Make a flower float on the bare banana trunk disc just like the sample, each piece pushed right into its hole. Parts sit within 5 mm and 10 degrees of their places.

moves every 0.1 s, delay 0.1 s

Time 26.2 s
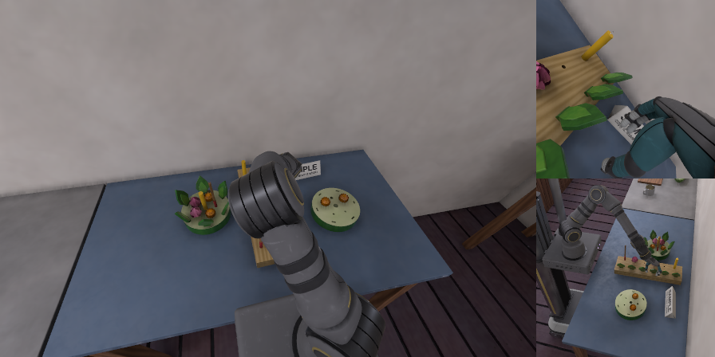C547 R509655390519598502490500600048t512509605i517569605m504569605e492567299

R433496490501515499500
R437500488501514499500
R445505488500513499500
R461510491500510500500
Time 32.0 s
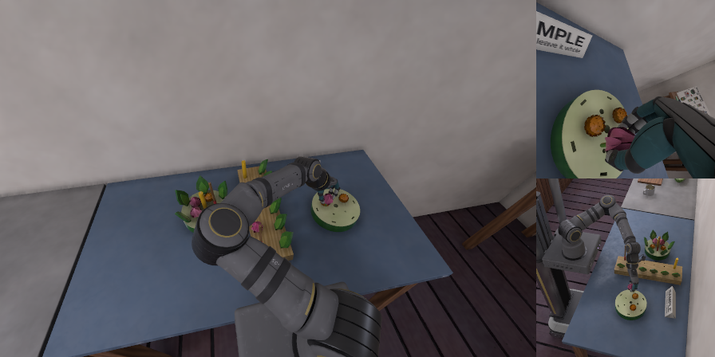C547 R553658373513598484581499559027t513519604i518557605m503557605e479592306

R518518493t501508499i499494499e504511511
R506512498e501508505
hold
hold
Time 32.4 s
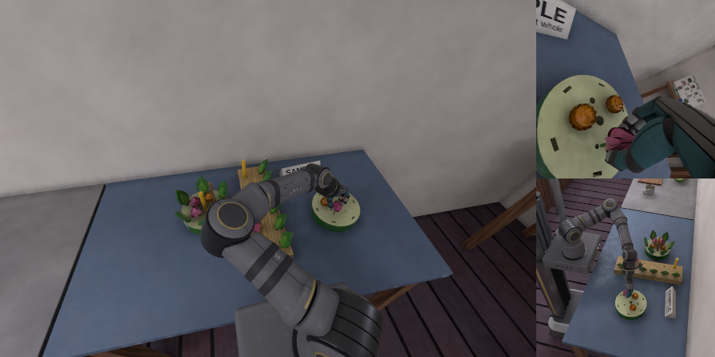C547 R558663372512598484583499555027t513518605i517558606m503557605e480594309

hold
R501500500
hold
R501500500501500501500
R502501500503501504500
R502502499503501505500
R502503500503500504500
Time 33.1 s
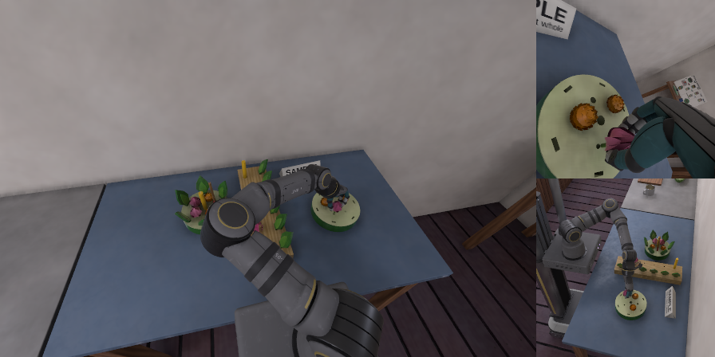C547 R558663371510598485584500555027t513518605i517558606m503557605e481592310

R501504500
R500505500
R500506500500500501500t500508498
R500506500
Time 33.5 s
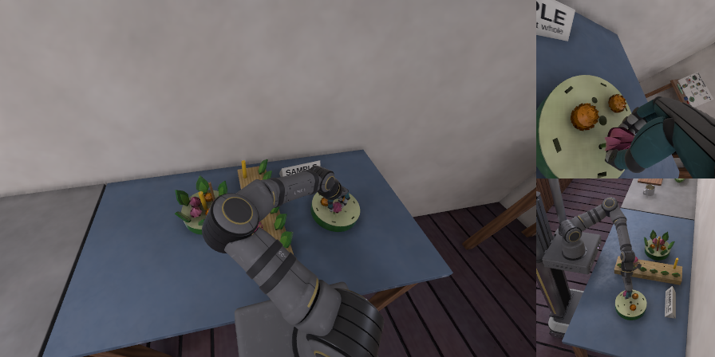C547 R558664371508599487584501555027t513518605i517558606m503557605e482591310

R500506500
R500506500
R501506500
R501507500
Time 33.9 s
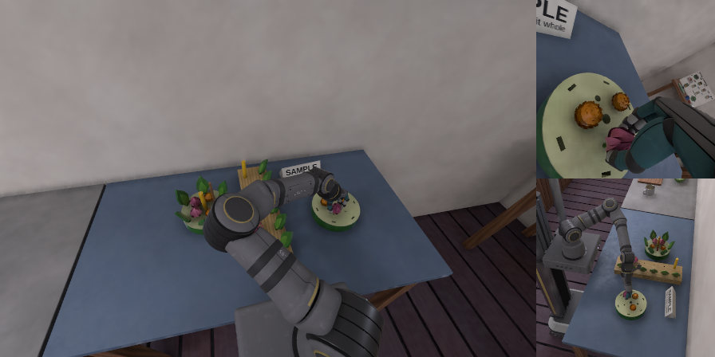C547 R558666371507599487584501555027t512519604i517558606m503557605e482591311

R501507501i500493498
R501507501t500509498
R501505501
hold
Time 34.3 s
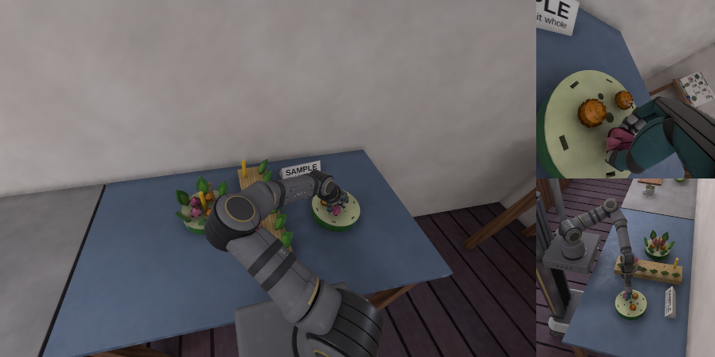C547 R558669371507599487584501555027t512518604i517557605m503557605e482592312

R500501500
hold
hold
hold
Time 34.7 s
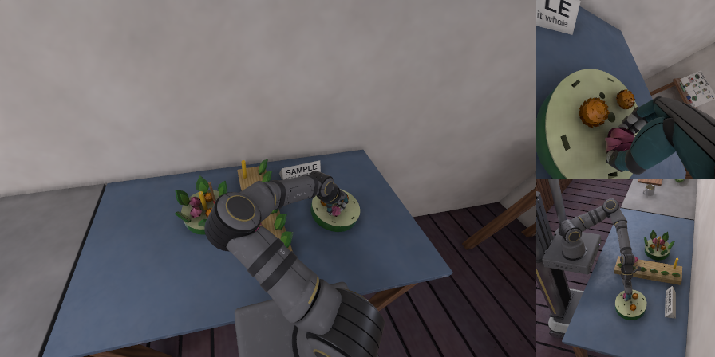C547 R558669371507599487584501555027t512519604i518557605m503557605e482592312

Rt501507499i500495499
R500499501t500502500i500498500m500499500
R500498500t500499500i500501500m500501500
R500497500t500499500i500501500m500502500
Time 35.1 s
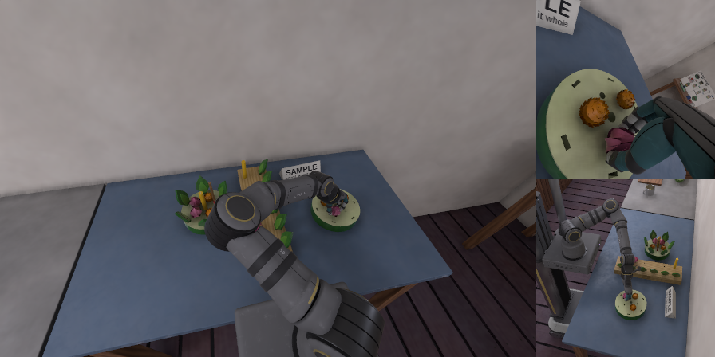C547 R558669372507599487584501555028t512517604i518558606m503558605e482592311

R500492501t500498500i500502500m500502500
R500487501t500498500i500503500m500503500
R499477502500501500500t500495500i500507500m500506500
R495470501500502499500t501494500i500509500m500509500
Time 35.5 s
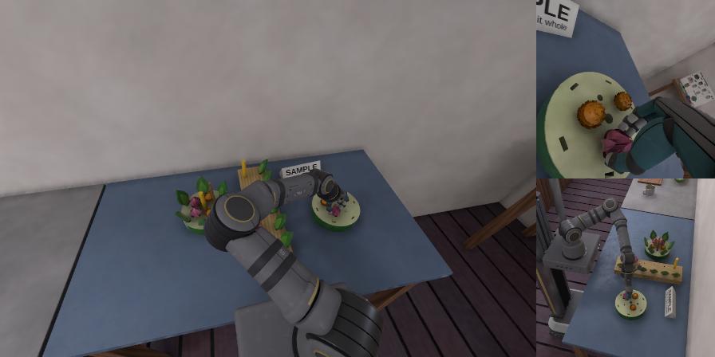C547 R558665372507599487584501555035t512515604i518562606m503561605e482591310

R480470500499507499500
R462474499499511499500e477518476
R446480499499516499500e475527474
R438484499499518499500e477526473
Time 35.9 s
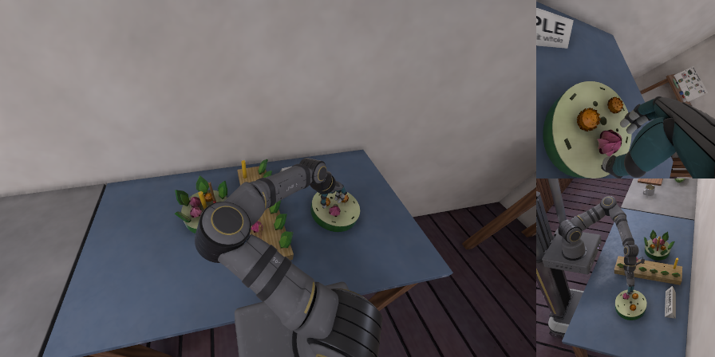C547 R548656372506599486589501546046t512510604i518569606m503569605e476595304

R436487497498519499500e483523478
R437488494498519499500e487519481
R438488490498519499500
R437489486498519499500
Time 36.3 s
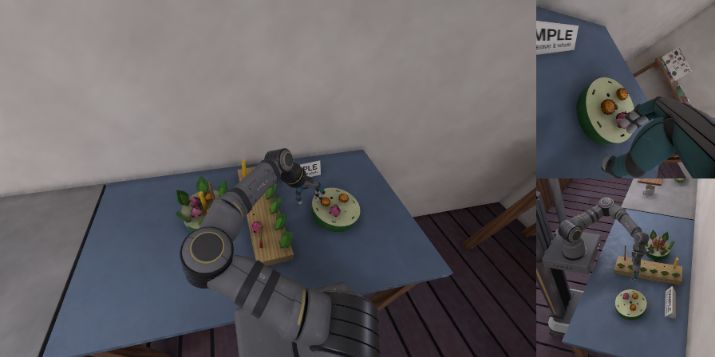C547 R527652370504599483597500526046t512510604i518569606m503569605e471602296

R437489481498519500500
R438492477498519500500
R439495474498519500500e495503486
R441501473497518500500e495507485
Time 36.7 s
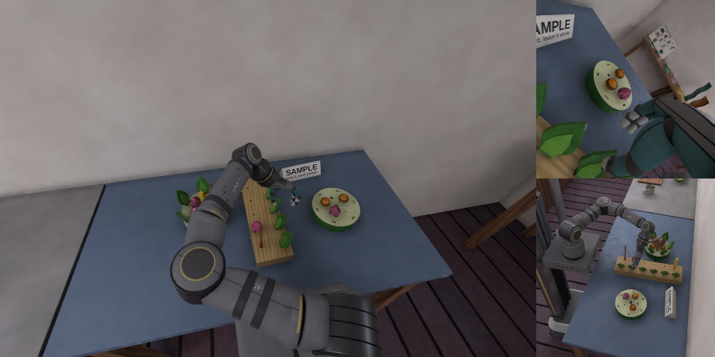C547 R506649363502598482600499505046t512510604i518569606m503569605e468603290

R449511475497516500500
R460521480498512500500
R474524487498508501500
R487521493
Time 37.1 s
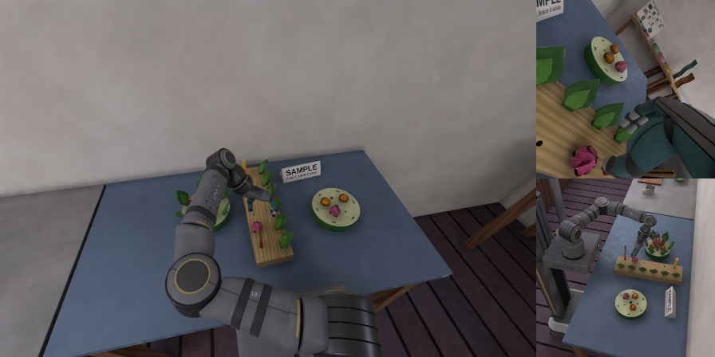C547 R491654356499598480599498490046t512510604i518569606m503569605e467606287

R495513497499502501500
hold
hold
hold
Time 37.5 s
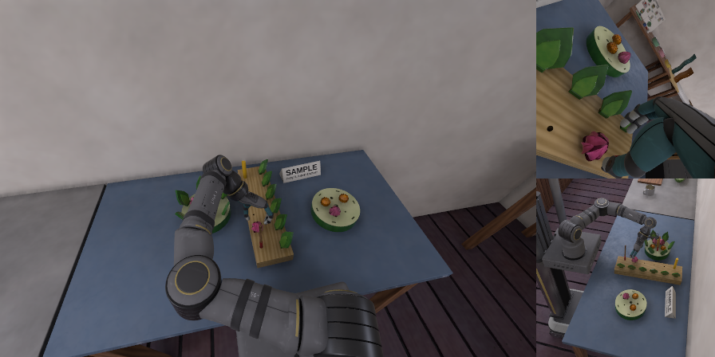C547 R490658355498598479599499488046t512510604i518569606m503569605e467607287

R501500501
hold
R501503501
R501508501
R501516502
R501525502501500501500
R502528502
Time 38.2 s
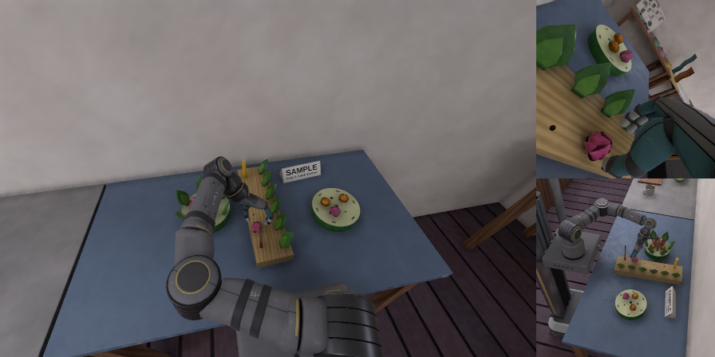C547 R490661356498598479599499488046t512510604i518569606m503569605e467609288

R502525502
R502517502
R501509501
hold
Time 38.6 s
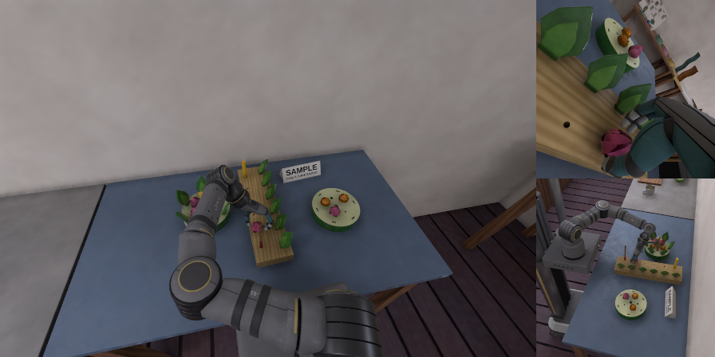C547 R490669356498598480599500488046t512510604i518569606m503569605e467611288

hold
hold
Rt500504500i500497500m500497500
Rt500506500i500495500m500495500
Rm500495500
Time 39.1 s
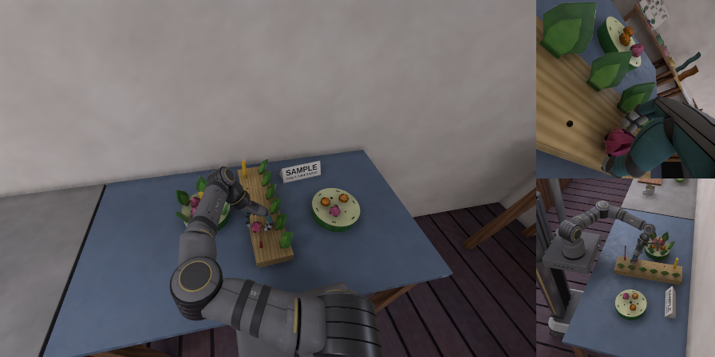C547 R490669356498598480599500488044t513512604i518568606m503567605e467611288

Rt500505500i500495500m500495500
Rt500504500i500494500m500495500
Rt500504500i500494500m500495500
Rt500504500i500494500m500495500
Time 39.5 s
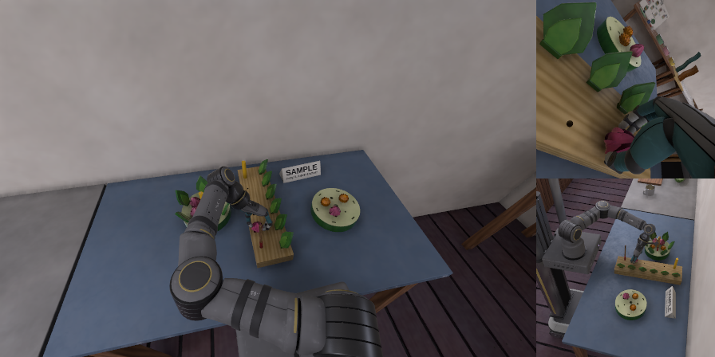C547 R490669356498598480599500488031t513517605i518561606m503561605e467611288

Rt500501500i500494500m500495500
R501499500i500498500m500499500
R501494500t500505499i500496499e499502499
R500486500t501511498i500495498m500499499
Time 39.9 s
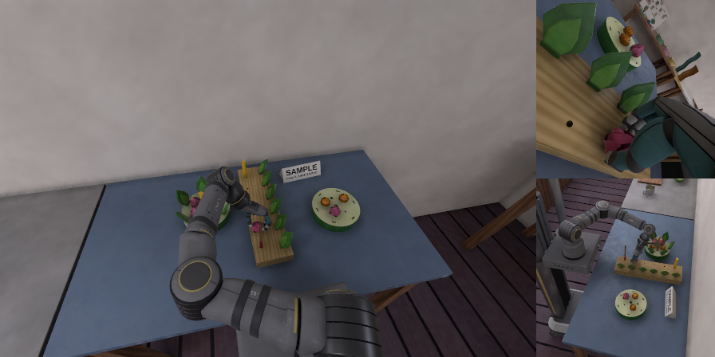C547 R490669356498598480599500488028t512517605i518557606m503558605e467611288

R501473500t501513497i500493498m500498499
R504463499500501500500t501510498i499494498
R521457495499504500500t501508498m500497499
R540459491500507500500
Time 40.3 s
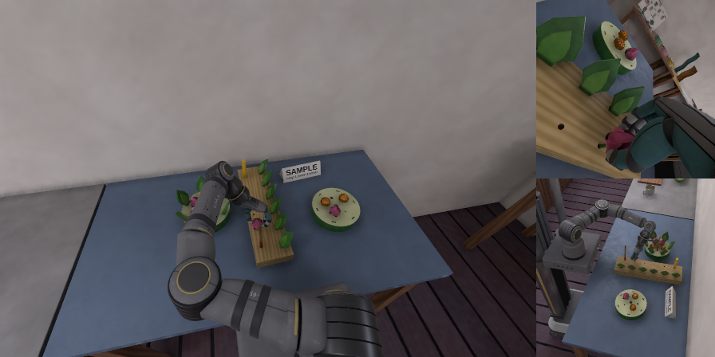C547 R490660356498598480599500488026t513519604i518557605m503559605e467607287

R557468488500510500500i500494499e502487503
R567479488500512499500t501509498e503493508
R570489491500513499500t501511498i500493498m501496499e505498517
R572495496500513499500i500492498e508497525
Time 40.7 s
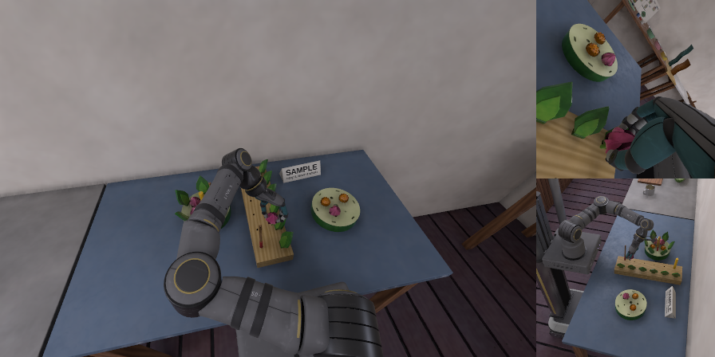C547 R508650352495598480597500476026t513519604i518557606m503558605e468603289

R571498502500513499500e513499536
R572498509500513499500t501512498m500496499e519500545
R571498516500513499500
R570498522500513499500
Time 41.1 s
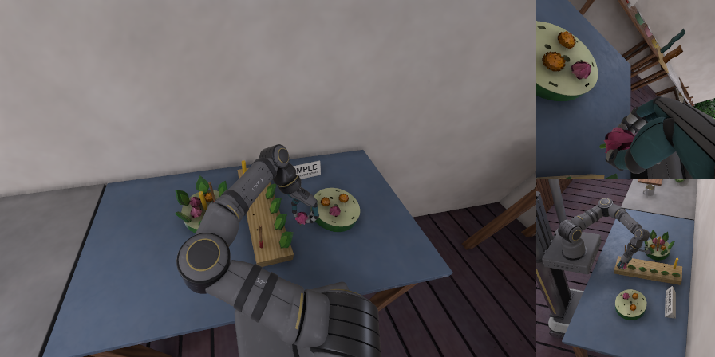C547 R531649353493598481592500462026t513519604i519557605m504558605e474603303

R566499528501512499500
R562500533501511500500e547503554
R560504538501511500500
R559510540501510500500
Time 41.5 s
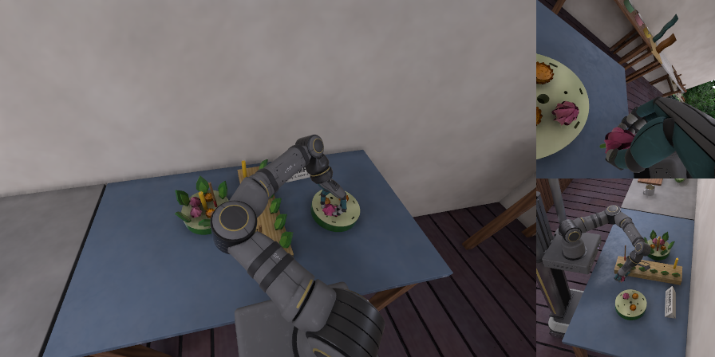C547 R552649362490598482586499449026t513519605i519557605m503558605e488603321

R551522534501509499500
R540532526501507499500
R524533516
R511527509501502500500
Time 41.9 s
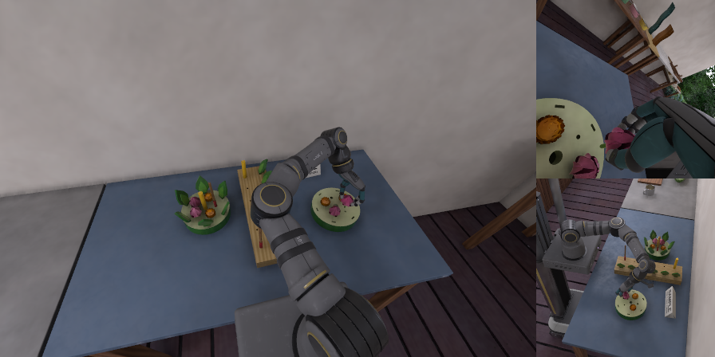C547 R568656373489598483581499441026t513519605i519557605m503558605e505607331

R503517504
Rt501510498i499493499
Rt501508498i499495499m500497499
hold
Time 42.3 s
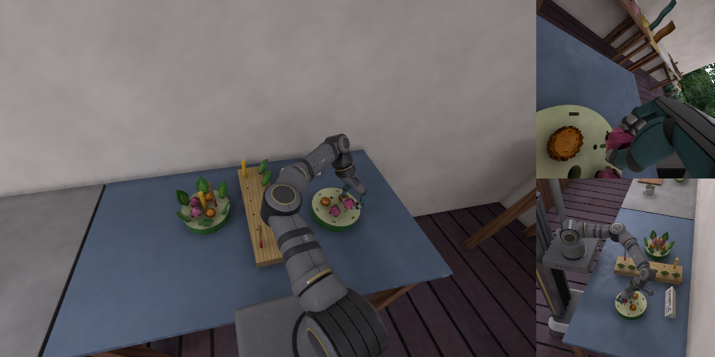C547 R570661374489598484580499440026t513519605i518557606m503558605e506609332

Ri499494498
hold
hold
hold
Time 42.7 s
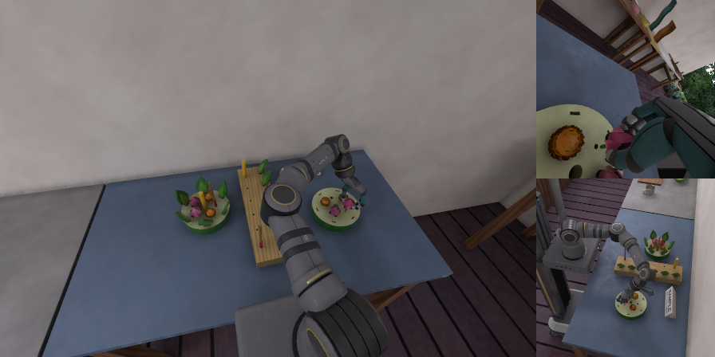C547 R570662374489598484580499440026t513519604i518557605m503558605e506609332

hold
R500499499
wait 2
R500500500
hold
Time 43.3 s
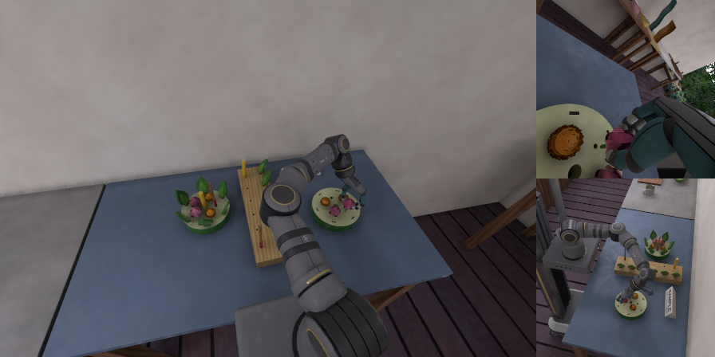C547 R570661374489598484580499440026t513519604i518557605m503558605e506609332

hold
R500500500501500499500
R499500500504500498500
R499502499505500497500
R499504499t500508498i500495499
R500505500e496505498
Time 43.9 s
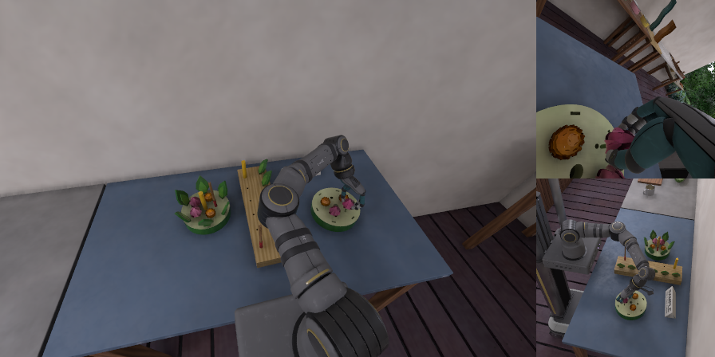C547 R569662374491599488580500440026t513519604i518557605m503558605e503609331

R500506501e500508501
R500506501e501507501
R500506500
R501507500
